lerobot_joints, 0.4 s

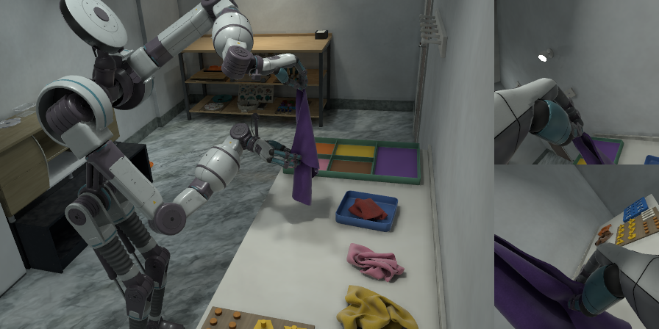R joints 46 2 -51 101 -53 -99 145, 744 42 281, 96 6 -26, 6 -100 0, 4, tips 21 42 154, 27 66 155, 5 66 155. L joints 140 21 -116 107 53 -102 114, 762 63 549, 47 34 -82, -66 -48 -58, 0, tips 24 -57 151, 30 -67 153, 6 -65 155. Torso joints 531. Base. Camera 917 -1452 1024, -21 87 -45, 98 20 -7
{"right_j1.pos": 46.3, "right_j2.pos": 2.3, "right_j3.pos": -51.4, "right_j4.pos": 101.1, "right_j5.pos": -53.0, "right_j6.pos": -99.5, "right_j7.pos": 145.1, "right_grip.pos": 3, "right_thumb_x.pos": 20.9, "right_thumb_y.pos": 41.8, "right_thumb_z.pos": 154.5, "right_index_x.pos": 27.5, "right_index_y.pos": 66.2, "right_index_z.pos": 155.4, "right_middle_x.pos": 5.0, "right_middle_y.pos": 66.1, "right_middle_z.pos": 155.2, "left_j1.pos": 139.6, "left_j2.pos": 20.5, "left_j3.pos": -115.5, "left_j4.pos": 106.8, "left_j5.pos": 52.5, "left_j6.pos": -101.9, "left_j7.pos": 114.3, "left_grip.pos": 0, "left_thumb_x.pos": 23.9, "left_thumb_y.pos": -57.4, "left_thumb_z.pos": 151.3, "left_index_x.pos": 29.8, "left_index_y.pos": -67.0, "left_index_z.pos": 152.6, "left_middle_x.pos": 6.2, "left_middle_y.pos": -64.5, "left_middle_z.pos": 155.4, "t1.pos": 530.9, "forward.pos": 0.0, "left.pos": 0.0, "turn_left.pos": 0.0}

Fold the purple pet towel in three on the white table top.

{"right_j1.pos": 45.3, "right_j2.pos": 3.3, "right_j3.pos": -51.3, "right_j4.pos": 103.7, "right_j5.pos": -53.2, "right_j6.pos": -100.1, "right_j7.pos": 144.0, "right_grip.pos": 0, "right_thumb_x.pos": 25.0, "right_thumb_y.pos": 78.8, "right_thumb_z.pos": 139.3, "right_index_x.pos": 29.0, "right_index_y.pos": 42.4, "right_index_z.pos": 145.2, "right_middle_x.pos": 6.4, "right_middle_y.pos": 54.5, "right_middle_z.pos": 148.9, "left_j1.pos": 139.6, "left_j2.pos": 20.5, "left_j3.pos": -115.5, "left_j4.pos": 106.8, "left_j5.pos": 52.5, "left_j6.pos": -101.9, "left_j7.pos": 114.3, "left_grip.pos": 0, "left_thumb_x.pos": 25.2, "left_thumb_y.pos": -81.3, "left_thumb_z.pos": 139.8, "left_index_x.pos": 29.6, "left_index_y.pos": -53.6, "left_index_z.pos": 146.5, "left_middle_x.pos": 6.9, "left_middle_y.pos": -52.8, "left_middle_z.pos": 149.1, "t1.pos": 531.0, "forward.pos": 0.0, "left.pos": 0.0, "turn_left.pos": 0.0}
